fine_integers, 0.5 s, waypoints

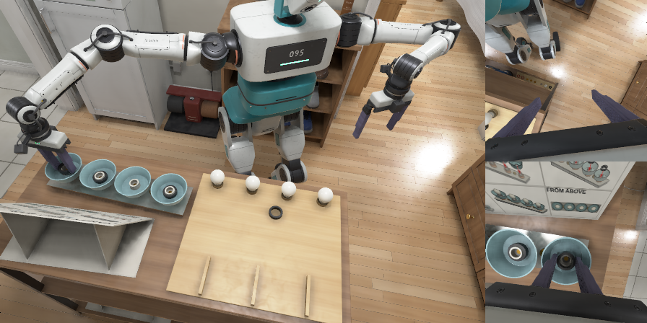R 130 -794 81, 0 0 -100, -51 -86 0, 45. L 344 250 162, 0 0 -100, 0 100 0, 128. Base. Camera 893 -443 935, -57 22 -79, 32 95 3
13030,-79399,8131,-30303,8273,8,4489,34378,24987,16239,-22,31415,-15,12800,0,0,0

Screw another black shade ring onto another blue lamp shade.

13133,-79405,7538,-30304,8271,5,3490,34379,24990,16239,-23,31414,-15,12800,0,4,4
